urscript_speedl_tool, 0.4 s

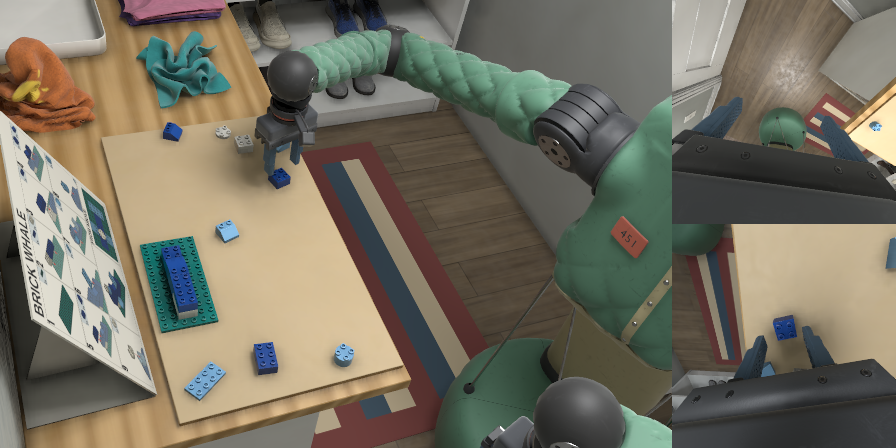R 47 1072 1139, 0 100 0, -79 0 -62, 50. L 343 894 397, 0 100 0, -65 0 76, 110. Camera 1134, 10 73 68, 99 -14 0

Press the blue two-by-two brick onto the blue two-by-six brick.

speedl(in_tool([-0.003, 0.003, 0.052, -0.01, -0.01, 0.02]), a=5) # right
rq_move(138) # right
speedl(in_tool([0.000, 0.000, 0.000, 0.00, 0.00, 0.00]), a=5) # left
rq_move(0) # left
